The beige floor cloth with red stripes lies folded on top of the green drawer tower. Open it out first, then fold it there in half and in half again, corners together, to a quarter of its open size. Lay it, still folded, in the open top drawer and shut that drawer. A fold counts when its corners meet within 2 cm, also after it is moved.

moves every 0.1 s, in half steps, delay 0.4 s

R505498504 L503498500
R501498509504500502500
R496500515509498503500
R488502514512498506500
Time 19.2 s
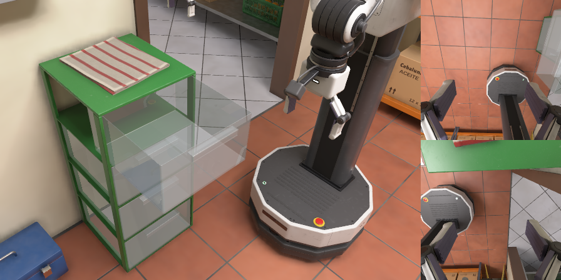C542 R482642581500600500432500573096e511570652 L556621396500600500432500573096e609533445

R481504504510498508500 L504500499
R472504491504498509500
R462506480501498512500
R453508472496498515500
R448508463490498517500
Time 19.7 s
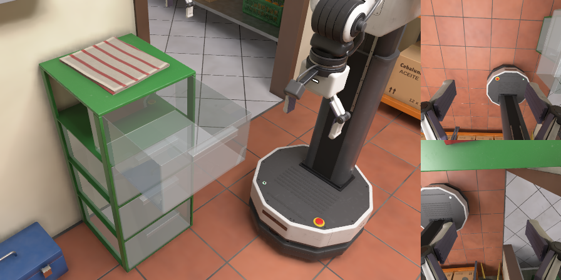C542 R479643582496600507431492572096e509558646 L556621397500600500432500573096e608534445

R439506455487500519500
R430504449484502523500
R423502442481502528500
R415498437478500532500
R412492432476498532500
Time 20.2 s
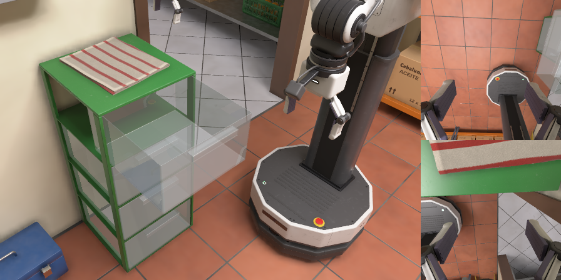C542 R465646574484599503431487571096e505544627 L556621396500600500432500573096e608533446

R414490429472498529500
R423490424468496525500
R435492421469492519500
R446490416468490513500
R454490413465486510500
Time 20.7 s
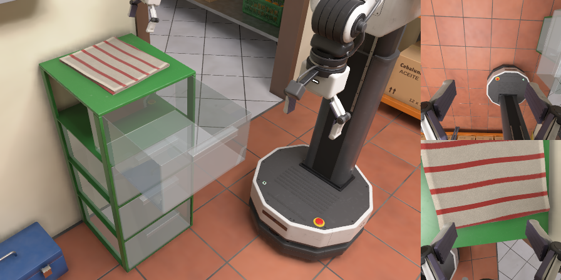C542 R443646557461591486435484574096e500540608 L556621396500600500432500573096e609533446

R458488412466484507500
R462488417467484506500
R464488428471484503500
R468494440477486502500
R474506455486488498500
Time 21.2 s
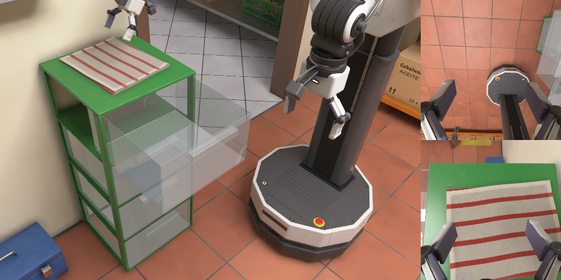C542 R430645537455580461430495571096e497543594 L556621396500600500432500573096e609533446

R479520470496490491500
R484534491507494485500
R487542509517498483500
R489546522525500483500
R487548534529504485500
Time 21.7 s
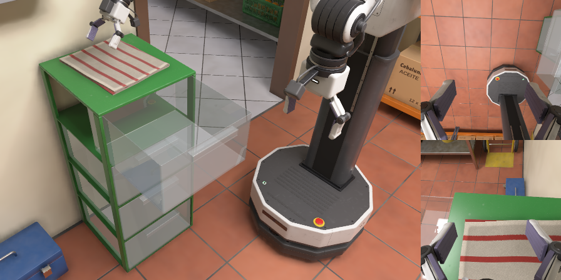C542 R421647520464572441421509560096e493554579 L556621396500600500432500573096e609533446

R485544537528506488500
R484536536528506491500
R485528535526504492500
R488524535524504493500
R494520536523502494500
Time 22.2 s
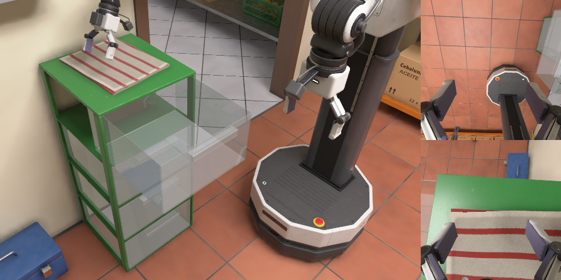C542 R418659525475586456422509562096e492563573 L556621396500600500432500573096e609533446

R498518533520502493500
R500520524515502494500
R504526512
R505530504
R504530499
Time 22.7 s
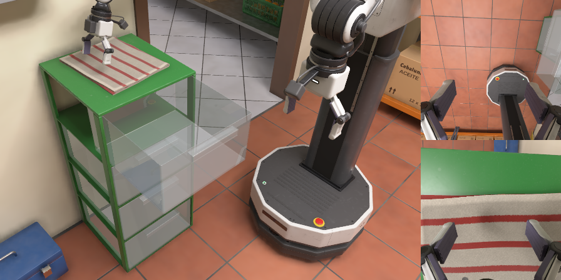C542 R414667534481596477424501566096e491577568 L556621396500600500432500573096e609533446

R504528499
R506524501
R507520503
R506514501
R506510501
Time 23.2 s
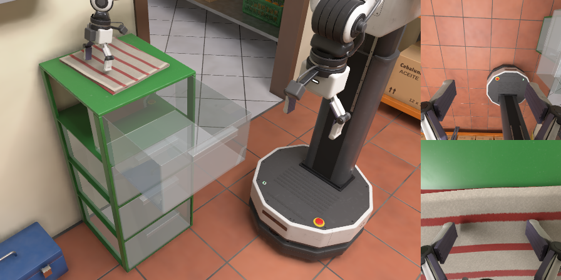C542 R413675536483597481425500566096e491587566 L556621396500600500432500573096e609533446

hold
hold
R509506482500510500500
R511504460500522500500
R513500449500526500500
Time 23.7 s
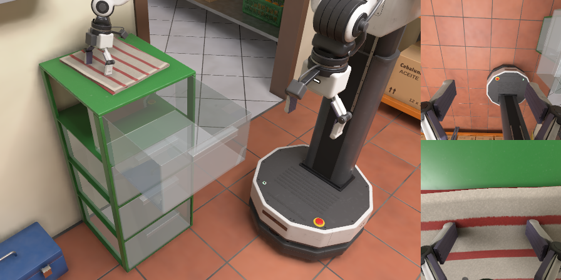C542 R413677536483597480425500566096e492591566 L556621396500600500432500573096e609533446

R515494451498524501497
R512472468495516503500
R513450481493506507490
R524444464493500507490
R536452433497500502475
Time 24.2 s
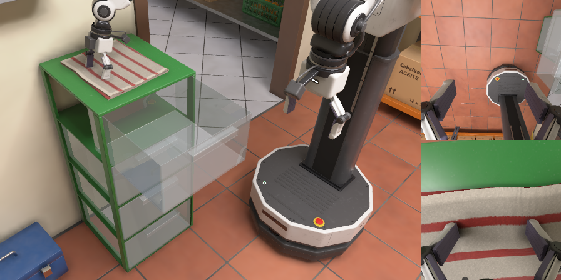C542 R414677528480597484434499576096e493591562 L555621396500600500432500573096e608533446

R545466408
R546480398503500498475
R545486403502500496500
R540488418502498496491
R532490441
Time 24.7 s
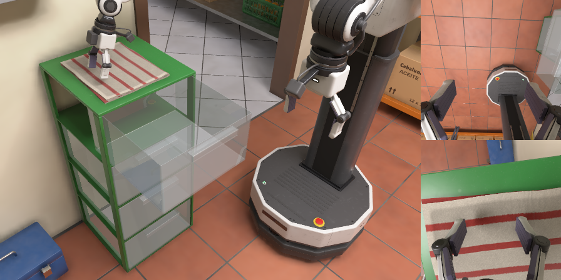C542 R420666513476595481438500579061e496575554 L556621397500600500432500573096e609533446

R525490458
R515494480
hold
hold
hold
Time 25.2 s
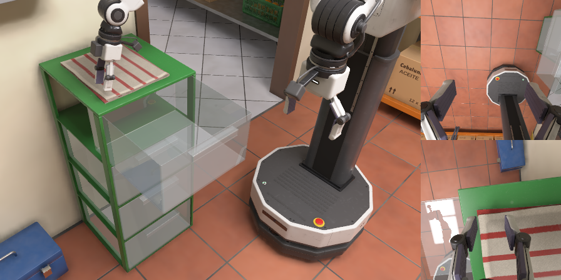C542 R428664494478596483438500578042e501578543 L556621396500600500432500573096e609533446

hold
hold
hold
R508494504
hold
R508494504
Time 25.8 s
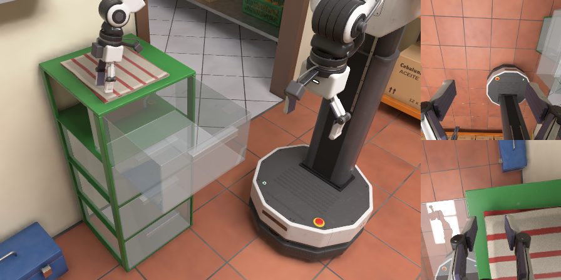C542 R429664493478596482437500578042e502579542 L556621396500600500432500573096e609533446

hold
hold
hold
R502520503502494496500
R503540505505490494500
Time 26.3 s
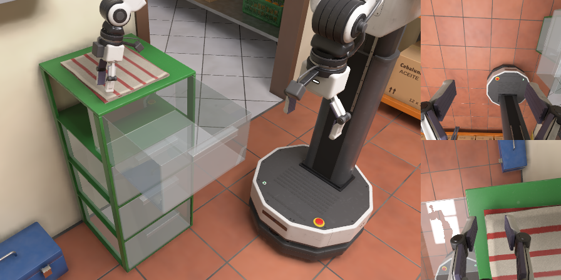C542 R429664493478596482437500578042e502577542 L556621396500600500432500573096e609533446

R506548505505490494500
R505536504502494499486
R503520508500498500500
R499502513500500500474
R498496518
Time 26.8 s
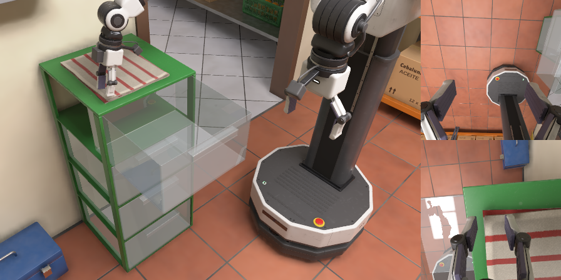C542 R429669493482597484434500575042e502585542 L556621396500600500432500573096e609533446

R498496518498500501492
R502494513498500501493
R507490507
R511488505
R511482505
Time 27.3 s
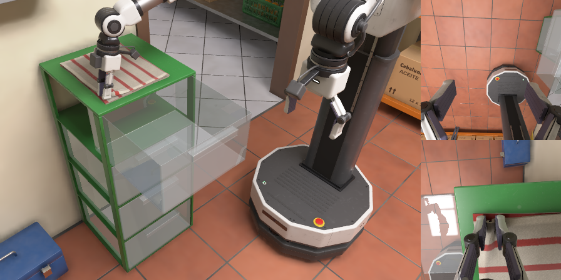C542 R427673495483597484433500574011e503600543 L556621396500600500432500573096e609533446

R518466512502500499500
R525446519503500498500
R536420531505500497500
R547406540505500494500
R560400551507500493500
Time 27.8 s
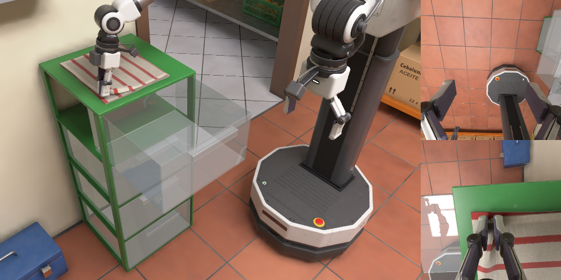C542 R427670496483597484433500574008e501589543 L556621396500600500432500573096e609533446

R570406561507500493500
R579420572509500491500
R587434579508500490500
R589452582508500490500
R592468587509500491500
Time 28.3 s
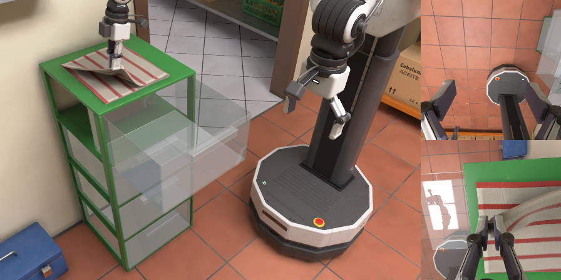C542 R439648507486598488433500574008e503551551 L556621396500600500432500573096e609533446

R596488589509500491500
R599502590507500493500
R596518589507500493500
R595532587509502491500
R590548584509502491500
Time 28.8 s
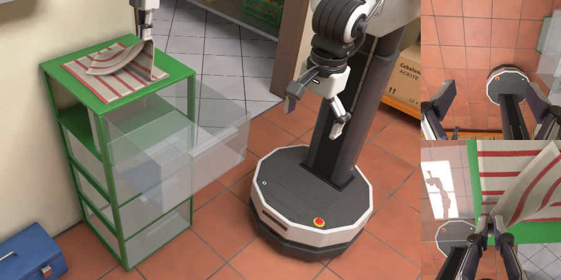C542 R462637527492599493432500574008e509528570 L556621396500600500432500573096e609533446

R585560580509500491500
R578572573507500493500
R571580567508500494500
R562582557507502495500
R553584548507502495500
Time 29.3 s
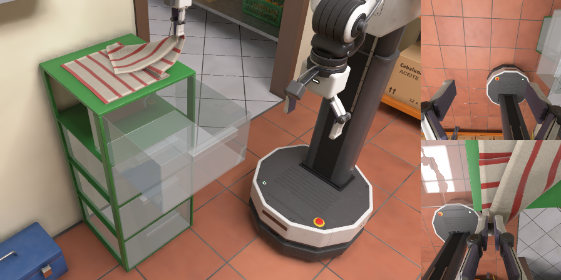C542 R483645546497600497433501574008e508525587 L556621396500600500432500573096e609533446

R544582538
R536578531503500498500
R532568524
R523554518502500499517
R513528508
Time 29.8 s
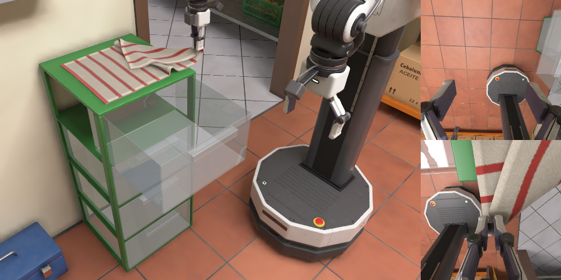C542 R498666561502600501433500574008e499539596 L556621397500600500432500573096e608533446

R502500499500500500523
R499462498
R500430500500502500505
R483418493500514500500
R456422479501530502503
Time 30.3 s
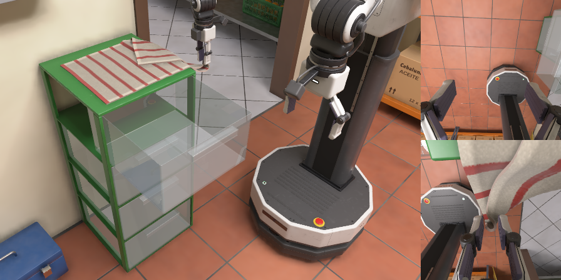C542 R503679565503600502433500574032e494551591 L555621396500600500432500573096e609533446

R430440463501542502500
R415456452501552502500
R409470449500556503500
R408476452500556503503
R406480453500556503500
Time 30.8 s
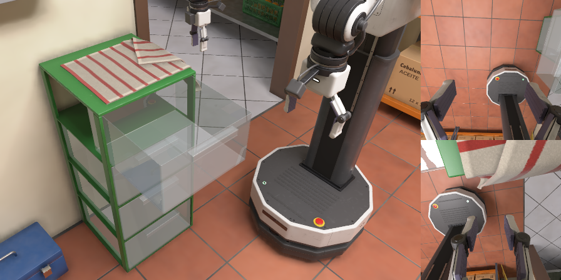C542 R497663563503600502444500583040e498541601 L556621397500600500432500573096e609533446

R408486455500556503500
R409494454498556504500
R415500455498554504500
R429500462500546503500
R446500472500534503500
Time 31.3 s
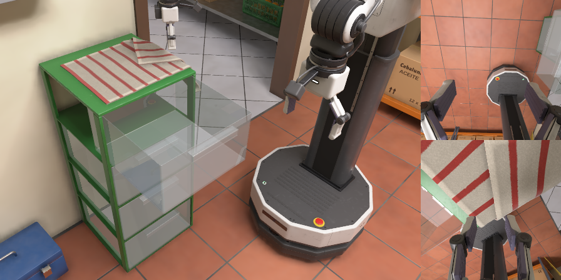C542 R470656549503600501495499600043e500538583 L556621397500600500432500573096e608533446

R471498486500518503500
R491498497500508503500
hold
hold
hold
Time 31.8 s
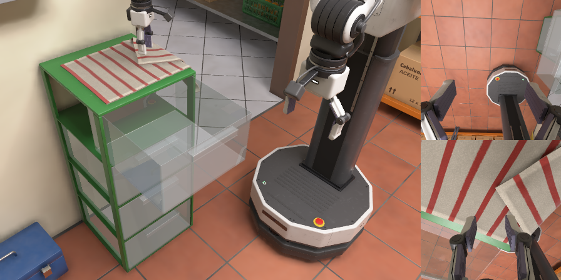C542 R453657540502600500529499596043e498544572 L555621396500600500432500573096e609533446

hold
hold
R503498500
R503498500
hold
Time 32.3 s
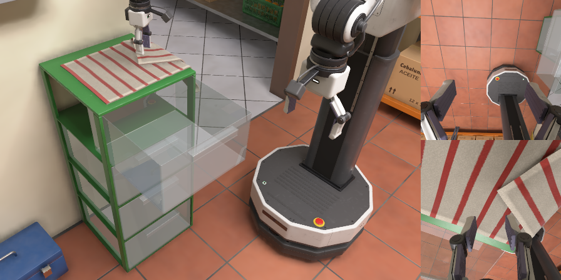C542 R453657540501600500530500595043e498545572 L556621396500600500432500573096e609533446

R503498500
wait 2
R496518512501508502500
R489540527501516502500
R482558537500522500500
R480562538500524500500
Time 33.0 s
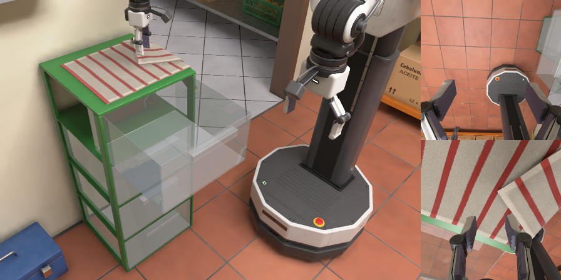C542 R453657540501600500530500595043e498545572 L556621396500600500432500573096e609533446

R486556529501518502500
R495542518501510502486
R505520511
R511502512500502503472
R513496515
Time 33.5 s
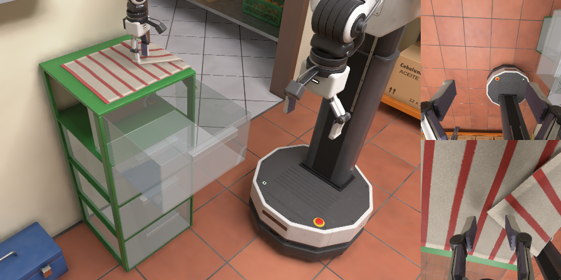C542 R448671548501600501546499589043e494556573 L555621397500600500432500573096e609533446

R511498516500500500491
R508496511500500500493
R503490505500500500500
R503488500
R504484499
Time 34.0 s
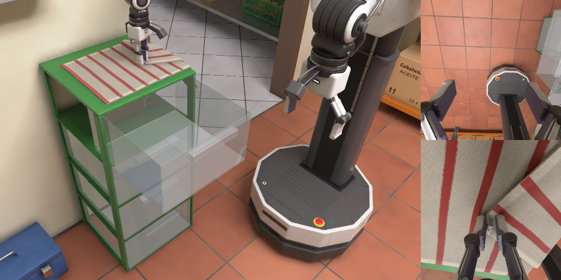C542 R450673551500600501548499588007e493557576 L556621396500600500432500573096e609533446

R504468499
R503454500
R503462500
hold
hold
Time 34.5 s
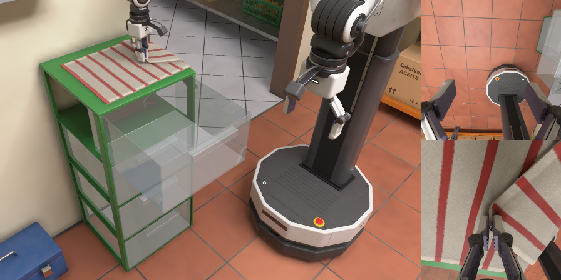C542 R450671552500600501548499588005e493556577 L555621396500600500432500573096e609533446

R503498500
hold
hold
R506472513504494499500
R511444529508488497500
